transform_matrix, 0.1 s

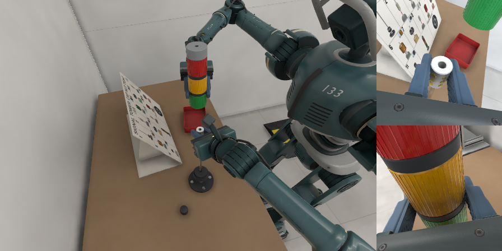R 441 -112 356, 21 93 -30, 98 -22 1, 57. L 469 -3 297, 21 -87 -44, -97 -23 0, 21. Base. Camera 571 388 757, -12 -67 -73, -97 23 -5
right matrix: 0.055 0.976 0.211 0.441 0.291 -0.217 0.932 -0.112 0.955 0.010 -0.296 0.356; gripper: 0.057
left matrix: 0.103 -0.973 0.207 0.469 -0.426 -0.231 -0.875 -0.003 0.899 0.002 -0.438 0.297; gripper: 0.021
base: 0.000 0.000 0.000

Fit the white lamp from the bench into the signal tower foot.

right matrix: 0.055 0.976 0.210 0.441 0.289 -0.217 0.932 -0.112 0.956 0.009 -0.295 0.357; gripper: 0.049
left matrix: 0.102 -0.973 0.207 0.468 -0.426 -0.231 -0.875 -0.003 0.899 0.001 -0.438 0.289; gripper: 0.018
